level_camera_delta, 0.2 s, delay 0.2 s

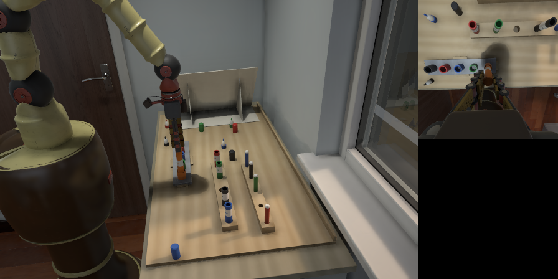R -151 563 965, 0 100 0, 11 0 -99, 21. Base. Camera 732, -3 49 87, 100 7 0

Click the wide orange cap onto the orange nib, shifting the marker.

R500509500500500500490 B500500500
